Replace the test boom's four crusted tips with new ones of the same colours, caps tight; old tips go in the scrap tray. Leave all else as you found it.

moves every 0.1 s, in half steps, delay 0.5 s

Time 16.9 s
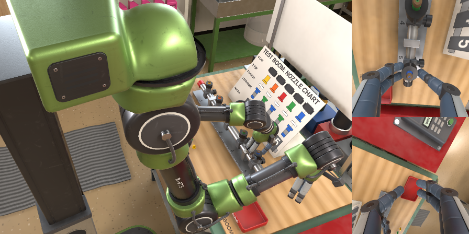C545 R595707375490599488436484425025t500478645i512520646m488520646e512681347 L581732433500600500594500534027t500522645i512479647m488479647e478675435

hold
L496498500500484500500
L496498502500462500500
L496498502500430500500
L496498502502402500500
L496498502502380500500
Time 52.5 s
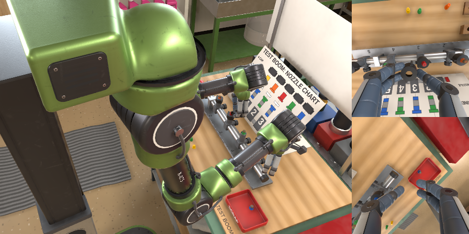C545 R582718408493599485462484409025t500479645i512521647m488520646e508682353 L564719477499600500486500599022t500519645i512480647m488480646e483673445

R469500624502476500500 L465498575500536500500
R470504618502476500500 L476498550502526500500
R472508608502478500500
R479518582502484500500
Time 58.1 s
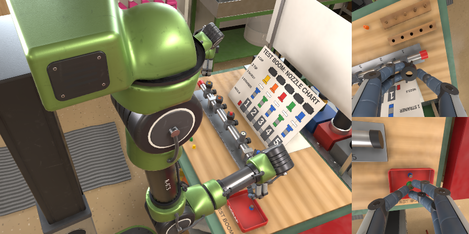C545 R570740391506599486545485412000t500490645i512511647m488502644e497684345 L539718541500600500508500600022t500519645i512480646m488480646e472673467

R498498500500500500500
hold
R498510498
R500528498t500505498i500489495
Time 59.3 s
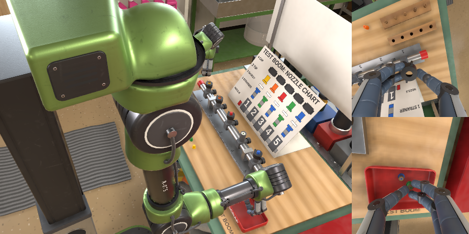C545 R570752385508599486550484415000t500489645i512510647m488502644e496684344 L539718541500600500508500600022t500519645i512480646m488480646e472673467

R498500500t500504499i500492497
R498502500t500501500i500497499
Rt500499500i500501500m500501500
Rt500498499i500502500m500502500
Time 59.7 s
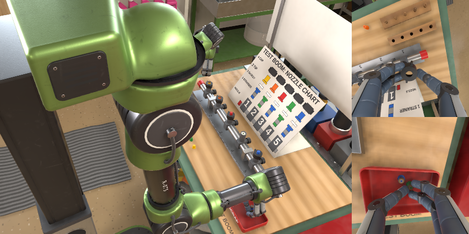C545 R570755385508599486550484415000t500489645i512510647m488502644e496684344 L539718541500600500508500600022t500519645i512480646m488480646e472673467

Rt500497499i500503499m500504500
R498494498t500496500i500504500m500505501
R498478498t500492501i500508500m500513502
R496456500m500513502
R491440511502502500500m500511502
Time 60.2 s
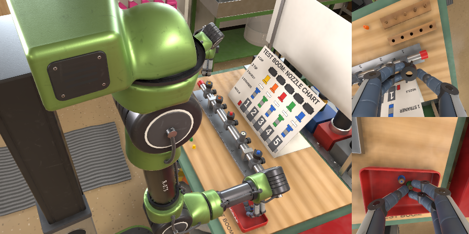C545 R570755385508599486550484415002t500488645i512511647m488502644e496684344 L539718541500600500508500600022t500519645i512480646m488480646e472673467

R481438528
R465454559500504500500m500503501
R448476588500504500500m500502500
R436494609500506500500
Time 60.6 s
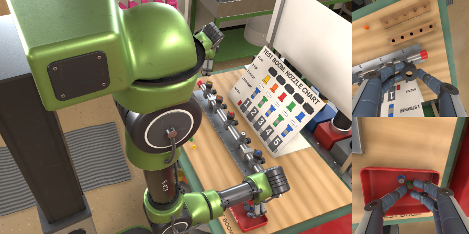C545 R570754385508599486550484415012t500483645i512516647m488509645e496684344 L539718541500600500508500600022t500519645i512480646m488480646e472673467

R429500618500506500500m500501500
R429502620500506500500
R429500622502506500500
R429502620502506500500
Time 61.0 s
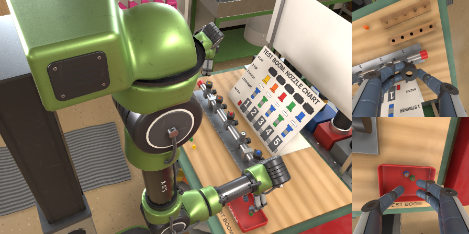C545 R568745389508599487549485414024t500479645i512520647m488519646e494684343 L539718541500600500508500600022t500519645i512480646m488480646e472673467

R427502620502506500500
R429502622502506500500
R429502622502506500500
R429500622502506502500
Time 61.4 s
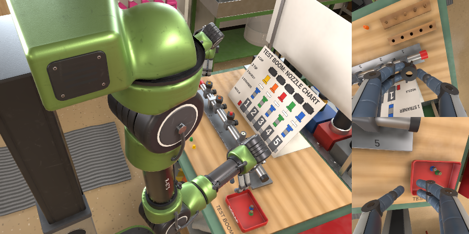C545 R557744408507599485546483413025t500479645i512520647m488520646e495684345 L539718541500600500508500600022t500519645i512480646m488480646e472673468

R429500620502506502500
R429504620504506500500
R429508618502506500500
R432514613502506500500
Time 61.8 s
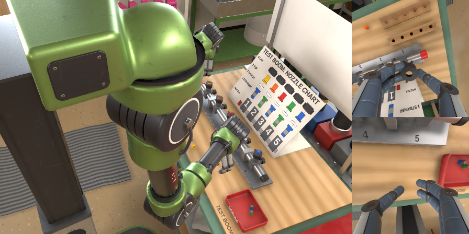C545 R545745429507599485543483411025t500479645i512520647m488520646e498683352 L539718541500600500508500600022t500519645i512480646m488480646e472673468

R439518603502506500500 Li500522490m500521491
R451520580
R465516557 L500498496
R479508530502502500500
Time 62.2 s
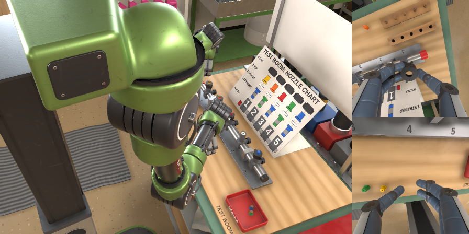C545 R533745450506599485540483410025t500479645i512520647m488520646e500681364 L539718541500600500508500600022t500519645i512480646m488480646e472673467

hold
hold
hold
hold
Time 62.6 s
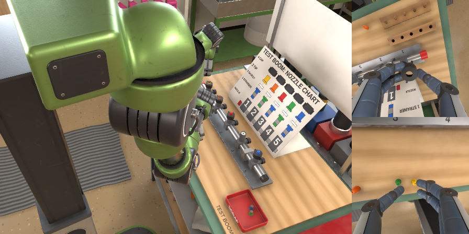C545 R523748468506599485537483408025t500479645i512520647m488520647e501676379 L539718541500600500508500600022t500520645i512481646m488480646e472673467

hold
R500516496t500505500i500495500m500495500
R498532496
R498538496t500505500i500495500m500495500
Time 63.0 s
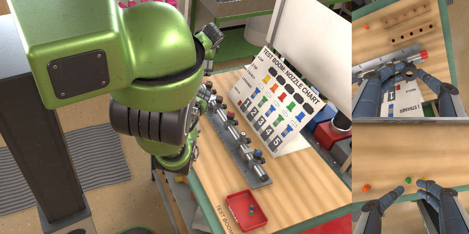C545 R520750472506599485536484408025t500479645i512520647m488520647e501674382 L539718541500600500508500600022t500520645i512481646m488480646e472673467

R498530496t500505500i500495500m500495500
R498518496t500505500i500495500m500495500
R498510498t500505500i500495500m500495500
Rt500505500i500495500m500495500
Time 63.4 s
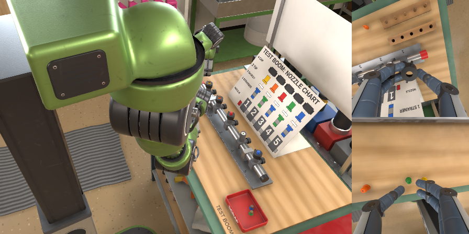C545 R520751472505599485536484408020t500481646i512518647m488518647e501674382 L539718541500600500508500600022t500520645i512481646m488480646e472673467

Rt500501500i500499500m500495500
Rt500499500m500495500
R500500496t500501500i500497499m500497500
Rt500505498i500495498m500499499
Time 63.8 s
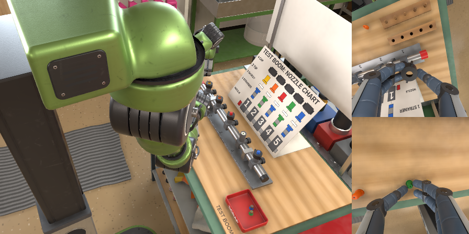C545 R520756472505599485536484408009t500487646i512513647m488513647e501673384 L539718541500600500508500600022t500520645i512481646m488480646e472673467

Rt500509497i500493498m500497498
Rt500510496i500491497m500496498
R498496498
R498482498i500489496m500497499
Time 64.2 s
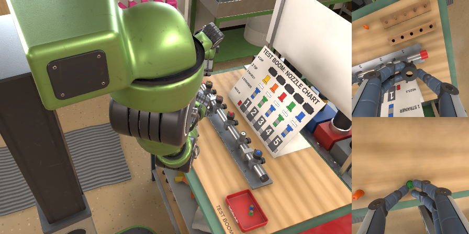C545 R520756472506599485536484408005t500488646i512513647m488507647e502673384 L539718541500600500508500600022t500520645i512481646m488480646e472673467

R500464498t500507497
R506436495502502500500m500499499
R519416492500506500500
R541404486500512500500
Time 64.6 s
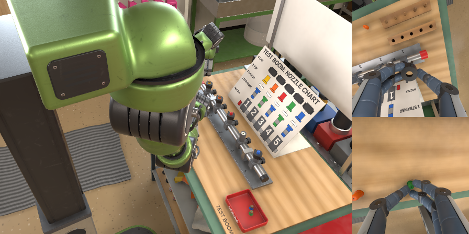C545 R520757472506599485536484408000t500491645i512513648m488504645e502673384 L539718541500600500508500600022t500520645i512481646m488480646e472673467

R564402479500518500500 L501498494
R582406475500522500500 L506498480500504500500
R593410472498524500500 L513498461500508500500
R601416471498526500500 L522498432500514500500
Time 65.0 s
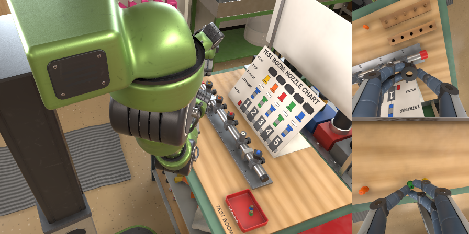C545 R521750472505599486535485408000t500491645i512513648m488502644e501674382 L539718541500600500508500600022t500520645i512481646m488480646e472673467

R605424469498528500500 L530498406500520500500
R611442466500528500500 L538496389500522500500
R617458466500528500500 L540498383500524500500
R617478466500526498500 L538498387500524500500
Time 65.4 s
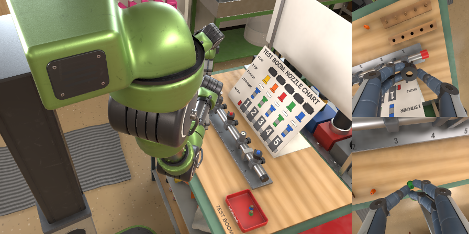C545 R531734469504599486526485405000t500491645i512513648m488503644e503675379 L540718540500600500509500600022t500520645i512481646m488480646e472673467

R609492467498522498500 L535500397500522500500
R589500474498518498500 L527498418500518500500
R564502479500512500500 L519498439498512500500
R537500489500508500500 L511498465
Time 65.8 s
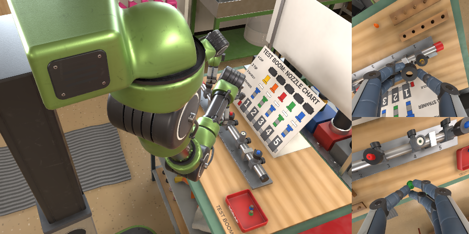C545 R549722464501599485510485402000t500491645i512513648m488503644e509674379 L545718525500600500520500598022t500520645i512481646m488480646e470676461

L504498482
hold
R498500498500500498500
hold
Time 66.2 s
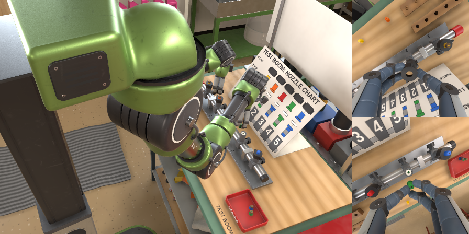C545 R567721460499599484497484401000t500491645i512513648m488503644e517672380 L551718509500600501532499595022t500520645i512481646m488480646e469678454

hold
R498512498
R496528500
R496536500
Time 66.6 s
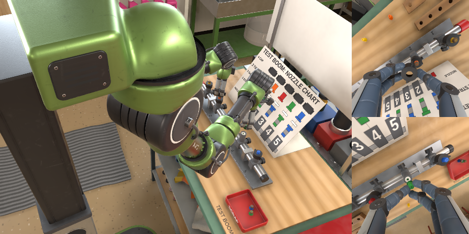C545 R571721459499599484495484401000t500491645i512513648m488503644e519671381 L552718506500600500534500594022t500520645i512481646m488480646e469678453

R496532500
R498524498
R498518498
R498512498t500506498i500488495
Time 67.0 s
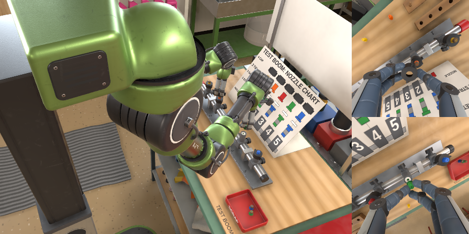C545 R571722459499599484495484401000t500491645i512513648m488503644e519671380 L552718506500600500533500594022t500520645i512481646m488480646e469678453

R498506498
R498502498
hold
hold
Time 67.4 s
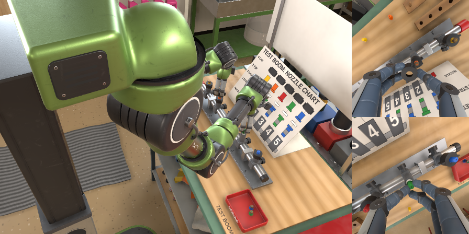C545 R570727459499599484495484401000t500491645i512513648m488503644e519671380 L552718506500600500533500594022t500520645i512481646m488480646e469678453

hold
R498500498t500503499i500494498
Rt500500499i500499500
Rt500499500i500502500m500502500
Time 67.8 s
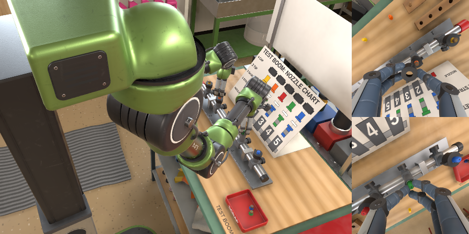C545 R570729459499599484495484401000t500491645i512512647m488503644e519671380 L552718506500600500533500594022t500520645i512481646m488480646e469678453

Rt500497500i500503500m500503500
R500500498t500496500i500504499m500505500
R500496498t500491500i500507499m500511501
R500478498t500490500m500513502
R499456494t500493500i500504500m500512502
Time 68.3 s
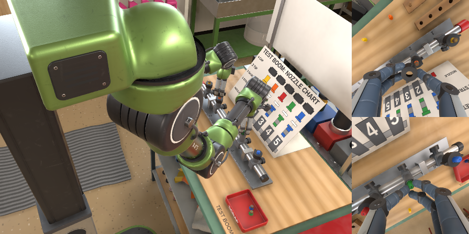C545 R570729459499599484495484401001t500490645i512513648m488502644e518671380 L552718506500600500533500594022t500520645i512481646m488480646e469678453

R502442476500504500500i500501500
R508442453500510500500m500504501 L501498494
R517458417500516500500 L506498478502492500500
R524476388500522500500 L514498459502482500500
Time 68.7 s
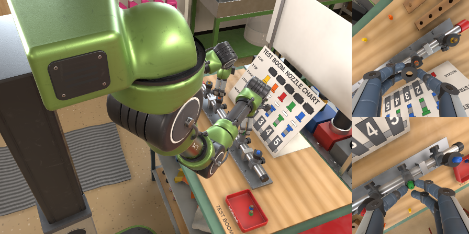C545 R570729459499599484495484401014t500484645i512519647m488510644e519671380 L552718506500600500533500594022t500520645i512481646m488480646e469678453

R528490366500524500500m500501500 L524498436502470500500
R530496358500526500500 L531498418500462500500
R530496358500528500500 L536498409500458500500
R530498360498528500500 L536498407500456500500
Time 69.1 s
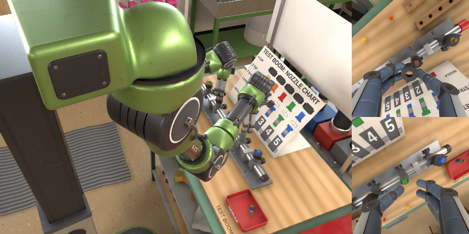C545 R571720455499599485492485402024t500479645i512521647m488519646e518672378 L552718505500600500533500594022t500520645i512481646m488480646e469678453

R528498362498528500500 L536498409500456500500
R528498366498526500500 L536498409500454500500
R525498380498522500500 L536498409500454500500
R519498401498518500500 L536498409500454500500
